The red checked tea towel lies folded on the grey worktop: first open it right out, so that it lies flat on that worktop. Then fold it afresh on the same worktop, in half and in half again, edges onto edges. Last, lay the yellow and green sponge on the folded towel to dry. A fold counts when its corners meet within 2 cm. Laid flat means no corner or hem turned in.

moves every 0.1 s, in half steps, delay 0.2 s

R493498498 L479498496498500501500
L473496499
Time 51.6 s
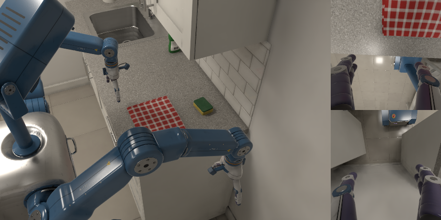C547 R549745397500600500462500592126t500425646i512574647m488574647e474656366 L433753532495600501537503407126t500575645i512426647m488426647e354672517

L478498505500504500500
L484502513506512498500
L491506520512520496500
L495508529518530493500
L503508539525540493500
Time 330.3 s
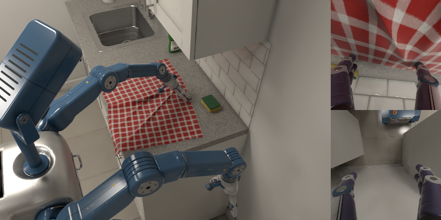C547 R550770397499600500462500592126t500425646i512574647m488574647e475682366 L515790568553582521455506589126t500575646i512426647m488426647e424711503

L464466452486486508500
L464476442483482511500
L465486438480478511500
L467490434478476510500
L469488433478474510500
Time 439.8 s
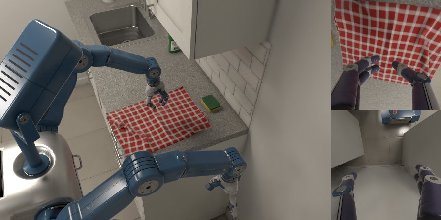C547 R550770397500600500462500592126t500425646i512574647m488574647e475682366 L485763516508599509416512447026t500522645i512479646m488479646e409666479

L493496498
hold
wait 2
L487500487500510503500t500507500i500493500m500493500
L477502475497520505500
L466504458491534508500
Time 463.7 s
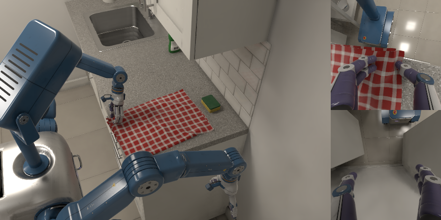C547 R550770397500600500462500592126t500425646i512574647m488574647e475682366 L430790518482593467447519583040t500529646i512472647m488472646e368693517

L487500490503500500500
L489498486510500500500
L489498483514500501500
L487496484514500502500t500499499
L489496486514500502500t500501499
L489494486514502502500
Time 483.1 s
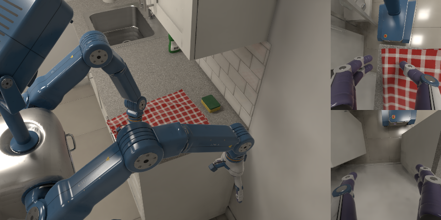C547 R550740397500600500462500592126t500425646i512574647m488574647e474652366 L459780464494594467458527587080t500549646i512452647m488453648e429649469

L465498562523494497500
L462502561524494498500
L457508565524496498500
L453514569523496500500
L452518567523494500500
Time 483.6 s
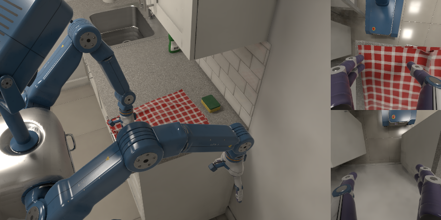C547 R550740397500600500462500592126t500425646i512574647m488574647e474652366 L450781479498599485455513588096t500557646i512444647m488444647e418646484

L457518558520494499500
L464514542517496499500
L473508524
hold
hold
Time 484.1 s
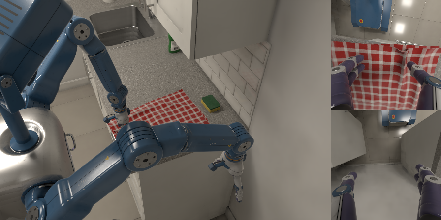C547 R550740398500600500462500592126t500425646i512574647m488574647e474652366 L444784491500600497452503588096t500557646i512444647m488444647e410650496

hold
hold
hold
hold
L481500502
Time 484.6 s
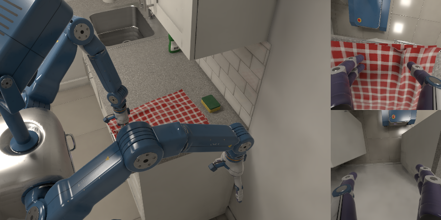C547 R550740398500600500462500592126t500425646i512574647m488574647e474652366 L444784491500600498452502588096t500557646i512444647m488444647e410650496

hold
hold
hold
L481504508t500495500i500504500m500505500
L477506513
L474508519t500495500i500504500
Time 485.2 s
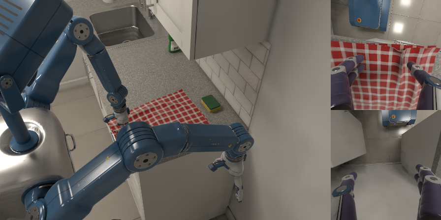C547 R550740398500600500462500592126t500425646i512574647m488574647e474652366 L444784492500600498452502588096t500557646i512444647m488444647e409650497

L474512519t500501500i500499500m500501500
L474516513t500497500i500503500m500503500
L478516505t500499500m500502500
L482518499503502500500t500496500i500505500m500505500
L483522498t500501500i500500499m500501500
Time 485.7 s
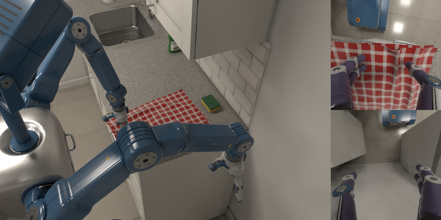C547 R550740398500600500462500592126t500425646i512574647m488574647e474652366 L442787495500600498452502588087t500552646i512448647m488449647e406654502

L483522498t500495500i500504500m500505500
L483518498500502500500t500501500i500499500m500499500
hold
Lm500497500
Lt500502500
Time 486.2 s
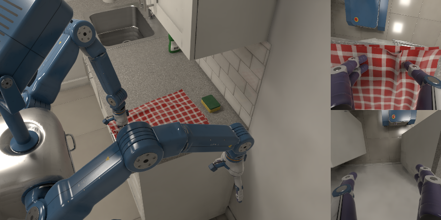C547 R550740397500600500462500592126t500425646i512574647m488574647e474652366 L442792495500600498452501588081t500549646i512451647m488452647e409657502

Lm500497500
Lt500502500
L482504499
Lt500503500
Li500493500m500494500
Li500497501m500497501
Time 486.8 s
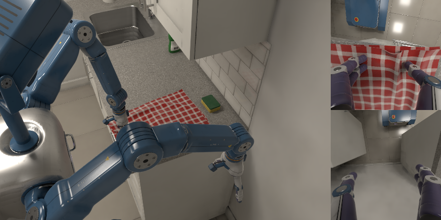C547 R550740397500600500462500592126t500425646i512574647m488574647e474652366 L442792495500600498452502588083t500550646i512450647m488450647e409657502

Li500497501
Li500498501m500498501
Li500497501m500497501
Li500496501m500496501
L483504498i500496500m500496500
Li500495500m500495500
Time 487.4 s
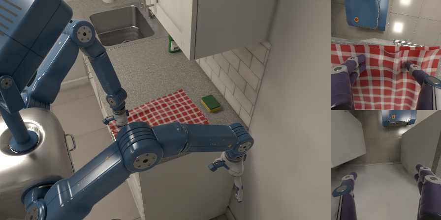C547 R550740397500600500462500592126t500425646i512574647m488574647e474652366 L442791495500600498453502588088t500552646i512447648m488446648e409657502

Li500495500m500495500
hold
Li500496500m500495500
Li500496500m500495500
Li500496500m500495500
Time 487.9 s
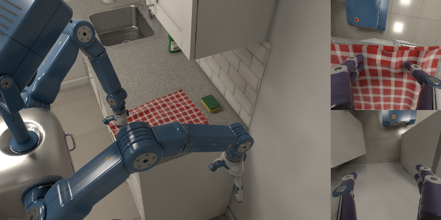C547 R550740397500600500462500592126t500425646i512574647m488574647e474652366 L442791496500600498453502588095t500552646i512442648m488440649e409657502

Li500496500m500495500
Li500496500m500495500
Li500496500m500495499
Li500495500m500494499
Li500495500m500494499
Li500495499m500495499
Li500494499m500495499
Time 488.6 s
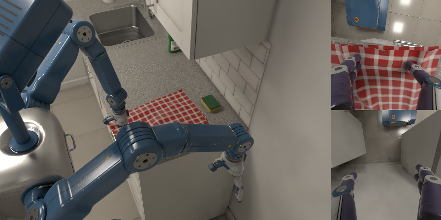C547 R550740397500600500462500592126t500425646i512574647m488574647e474652366 L442791495500600498452502588102t500553645i512436649m488433648e409657502

Lm500496499
L483494498i500494499
L483482498500500500500i500495499
L482470499
L482466499i500498499
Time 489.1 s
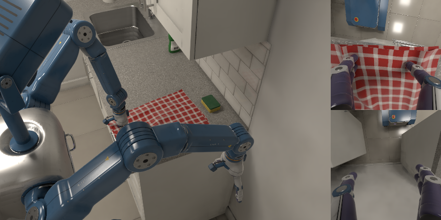C547 R550740397500600500462500592126t500425646i512574647m488574647e474652366 L442791495500600498452502588109t500553645i512429648m488427647e408656502

L482474499
hold
L484498500501500502500
hold
hold
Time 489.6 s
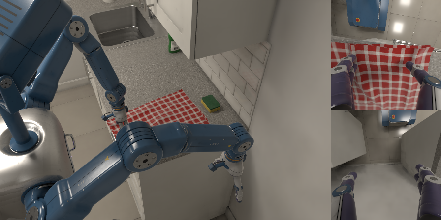C547 R550740397500600500462500592126t500425646i512574647m488574647e474652366 L442785495500600498452502588110t500553646i512426647m488426647e404652502

L488496492t500503500i500503500m500502500
L493490482t500498500i500512500m500512500
L502486470i500512500
L510486461500498500500i500511500m500510499
L516492456t500499500i500511500m500510499
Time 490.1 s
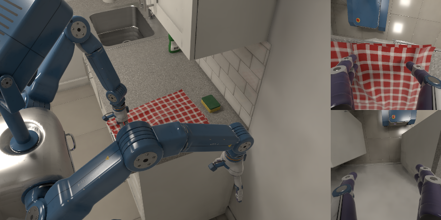C547 R550740398500600500462500592126t500425646i512574647m488574647e474652366 L444784493500600498452501588103t500554646i512433647m488433648e409649496

L518500455500498500500t500499500i500511500m500511500
L521510452t500508500i500501500m500501500
L522518451499498498500t500499501i500504501m500504501
L517526463t500501500i500503500m500504500
L508532478t500497500i500504500m500504500
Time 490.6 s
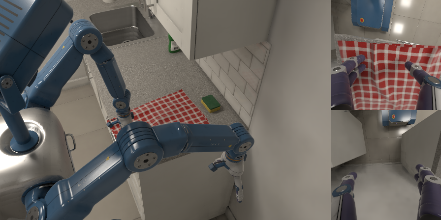C547 R550740397500600500462500592126t500425646i512574647m488574647e474652366 L451784481499600499451500587092t500555646i512446647m488445647e426647471

L501534489t500498499i500503499m500503499
L498530494t500495500i500503500m500503500
L497520497t500499500i500501500m500501500
Lt500495500i500504500m500505500
Lt500501500i500499500m500499500
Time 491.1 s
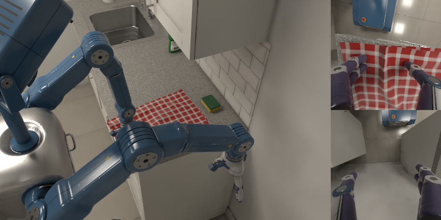C547 R550740398500600500462500592126t500425646i512574647m488574647e474652366 L453791477499600498450501587083t500551646i512450647m488450647e433653469

Li500499500m500499500
Lt500503500
Lm500498500
hold
L498500494
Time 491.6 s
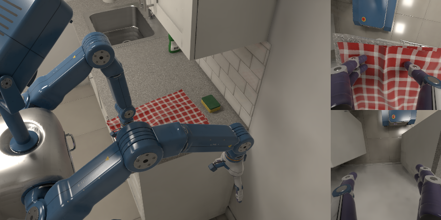C547 R550740397500600500462500592126t500425646i512574647m488574647e474652366 L453792477499600498450501587083t500551646i512450647m488450647e432653470

Li500493500m500493500
Lt500501499
Li500493500
Li500494500m500495500
Li500495500m500495500
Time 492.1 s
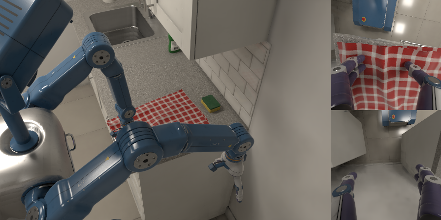C547 R550740397500600500462500592126t500425646i512574647m488574647e474652366 L453792477499600498450501587091t500552645i512444647m488444647e433653469

Li500495500
Li500495500m500496500
Li500496500m500496500
Li500496500m500496500
Li500496500m500496500
Li500496500m500496500
Li500496500m500496500
Li500497499m500496499
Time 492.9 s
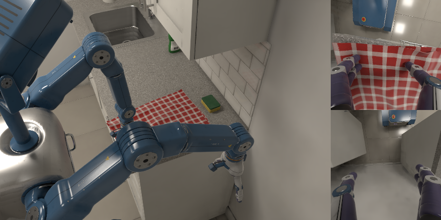C547 R550740397500600500462500592126t500425646i512574647m488574647e474652366 L453792477499600498450501587101t500552645i512433647m488434647e433653470

hold
L498500494m500498500
L500500490i500499500
Lm500499500
hold
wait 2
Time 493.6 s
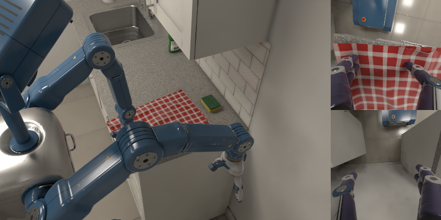C547 R550740397500600500462500592126t500425646i512574647m488574647e474652366 L453792477499600498450501587105t500553645i512431647m488431646e433653469

hold
L498502491
L500502487498500501500
L502502483498498501500
L504502479
L504502476499496498500
L504502473499496498500
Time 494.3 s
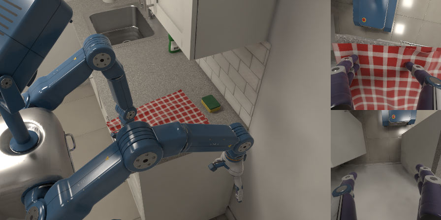C547 R550740397500600500462500592126t500425646i512574647m488574647e474652366 L454792475498600498450501586105t500553645i512431647m488431646e434654466

L504502473499496498500
L503502472498496501500
L503502472
L501502473499496498500
L501502473499496498500
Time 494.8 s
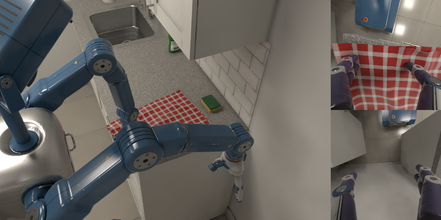C547 R550740397500600500462500592126t500425646i512574647m488574647e474652366 L455792472497600498447500585105t500553645i512431647m488431646e436654459

L500502474
L498502476499498498500
hold
hold
hold
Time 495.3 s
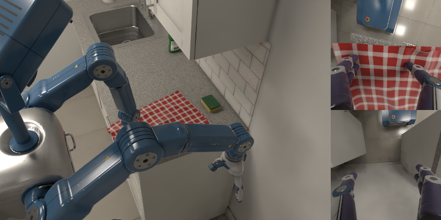C547 R550740397500600500462500592126t500425646i512574647m488574647e474652366 L457792469498600498444501583105t500553645i512431647m488431646e437654455

hold
L492488486
L493474485
L494466487
L493468488
L493480488
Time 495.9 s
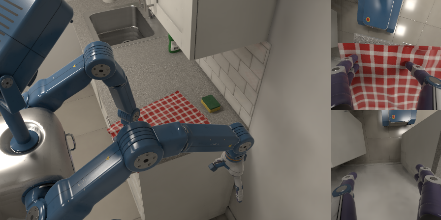C547 R550740397500600500462500592126t500425646i512574647m488574647e474652366 L457788469498600498444501583105t500553645i512431647m488431646e435651453

L493492488
hold
hold
hold
hold
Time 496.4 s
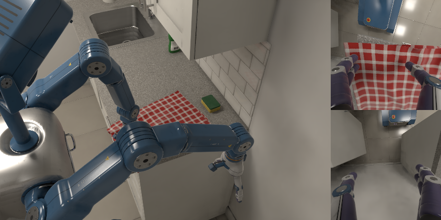C547 R550740398500600500462500592126t500425646i512574647m488574647e474652366 L457785469498600498444501583105t500553645i512431647m488431646e434649452

R481508502507498502500t500511500i500488500m500488500 L491496495497500497500t500497501i500512500m500512500
R468520511512496506500t500512500 L487492503493498498500
R452534521519494508500t500511500i500489500m500489500 L479488515489498496500i500512500m500512500
R440542528524492511500t500508499i500490499m500490499 L473484527487496497500i500511500m500512500
R435546532528490513500t500506500i500489500m500489500 L472484533487496497500t500499500i500512500m500512500
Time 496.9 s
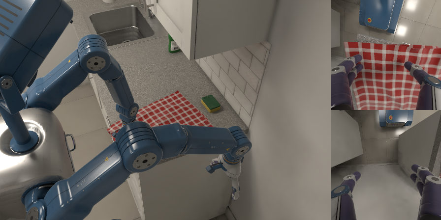C547 R545744400496600507460492591108t500436646i512562647m488562647e474650365 L455783472499600494444505583091t500550646i512442647m488442647e430647461

R437546530528490513500t500506500i500489500m500489500 L471482534486496499500t500498500i500512500m500512500
R437546527530490515500t500506500i500488500m500488500 L466482535487496500500t500496500i500512500m500512500
R439546526528490516500t500507500i500489500m500489500 L463484537486496501500t500494500i500512500m500512500
R439544526527490517500t500508500i500489500m500489500 L463486540487498503500t500493500i500511500m500511500
R440546528527490517500t500508500i500488500m500488500 L461486541487498503500t500493500i500505500m500505500
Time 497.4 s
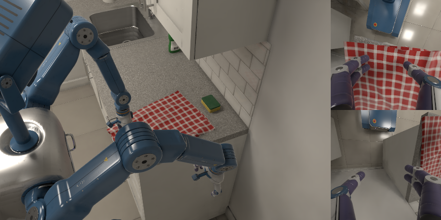C547 R530756408483594530455466582083t500446646i512546647m488546647e475651364 L449779479502598480441518579070t500546646i512459647m488460647e412646490

R441544529527490517500t500509500i500488500m500488500 L460488540487496503500t500492500i500504500m500504500
R441544529527490517500t500509500i500495500m500495500 L459488538486496501500t500499500
R441542529527488517500t500509500i500495500m500495500 L456490538486496501500t500494499i500508499m500507499
R443540528525488518500t500511500 L455492536487496503500t500498500i500502500m500501500
R444538530524490520500t500501499 L454494535487496503500t500491499i500505499m500505499
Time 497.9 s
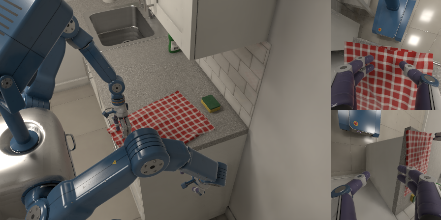C547 R515768417466581547455442567058t500458646i512534647m488534647e479659366 L443777487503594466440529575055t500539646i512467647m488467646e388656511

R446538528524490520500t500509498i500491498m500491498 L455494534484496503500t500498500i500498500m500498500
R445538527524488520500t500502499i500498499m500498499 L454496532484498503500t500499500
R445538527525488521500t500511498i500493498m500493498 L452496533484498503500
R446536528523490522500t500502501i500503501m500503501 L450494533486498501500
R446534528522490521500 L450494533484498503500
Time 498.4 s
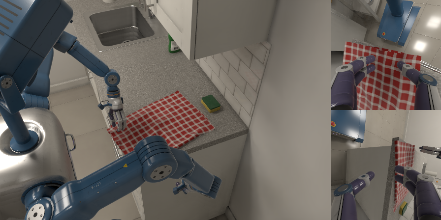C547 R501778425447563557461422549043t500467644i512527646m488527646e484673371 L436778495504589454437538568049t500534645i512468646m488468646e368672521

R446534528522488521500 L448496531484500503500
R446534528522488521500 L448496531484500503500
R446534526520488522500 L450498530484498503500
R449530526519488523500 L448498531484498503500
R447530527519488523500 L448498531486498501500
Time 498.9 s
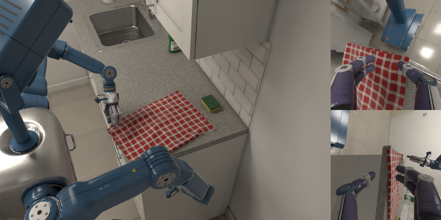C547 R488786432431540560473409530044t500468646i512530647m488530647e486692377 L430779504505581442436547561050t500534645i512468646m488467646e356685523

R450528527519488523500 L451498529486498501500
R458522521515490519500 L458498521487498500500
R467514514511494514500 L464496513490498500500
R481504505506498508500 L473490504496498501500
R488498502
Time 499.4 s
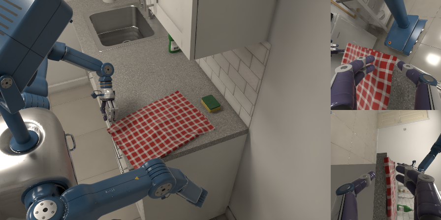C547 R478793438420519557488402515045t500468646i512530647m488530647e483713381 L424782511507574433435554553050t500534645i512468646m488467646e357688524

L478486495
hold
hold
hold
L478486495
L475486494
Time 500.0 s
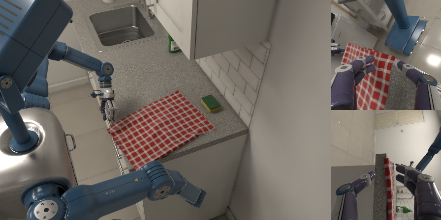C547 R477793439419517557489402514045t500468646i512530647m488530647e482714381 L424782512506574433435554553050t500534645i512468646m488467646e358688524

hold
L476486496
hold
hold
Lt500492502i500488501m500488501
